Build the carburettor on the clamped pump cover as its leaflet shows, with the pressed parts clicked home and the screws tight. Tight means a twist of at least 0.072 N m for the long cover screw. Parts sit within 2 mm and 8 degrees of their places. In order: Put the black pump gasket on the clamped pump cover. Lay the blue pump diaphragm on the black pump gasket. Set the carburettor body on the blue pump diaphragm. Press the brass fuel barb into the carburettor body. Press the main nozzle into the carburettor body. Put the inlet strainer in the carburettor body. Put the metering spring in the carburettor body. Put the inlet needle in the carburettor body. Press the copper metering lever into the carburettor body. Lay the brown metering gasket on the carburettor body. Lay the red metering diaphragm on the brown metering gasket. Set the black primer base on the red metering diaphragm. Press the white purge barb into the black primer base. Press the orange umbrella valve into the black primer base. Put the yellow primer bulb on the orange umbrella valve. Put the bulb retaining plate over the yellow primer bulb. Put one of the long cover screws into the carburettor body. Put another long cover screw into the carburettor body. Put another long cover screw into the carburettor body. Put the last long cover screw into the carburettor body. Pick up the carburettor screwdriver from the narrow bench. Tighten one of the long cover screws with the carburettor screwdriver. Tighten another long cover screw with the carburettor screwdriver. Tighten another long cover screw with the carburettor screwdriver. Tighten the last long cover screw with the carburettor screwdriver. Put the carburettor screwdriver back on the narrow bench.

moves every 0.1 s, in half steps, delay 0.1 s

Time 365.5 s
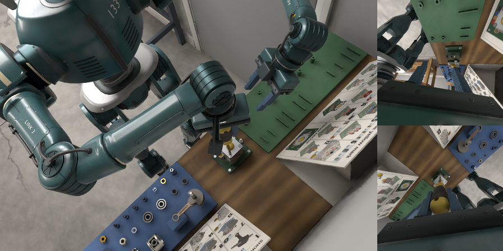C564 R491665318500600500403500474033e423624289 L509685350445581479536500407060e529650435

R498500498500386500500
R498500500500394500500
R498504500500432500500
R500508500500482500500
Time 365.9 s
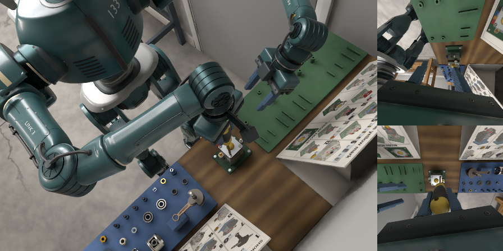C564 R491665318500600500457500410033e423625288 L509685350445581479536500407060e529650435

R500508502500540500500
R500508502500586500500
R502508502500610500500
R502506502500616500500
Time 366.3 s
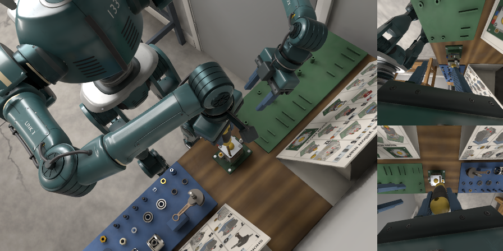C564 R491666318500600499436500423033e423624288 L509684350445581479536500407060e529650435

R504506501500616500500
R504506500502614500500
R502506500502614500500
R502506498500616500500
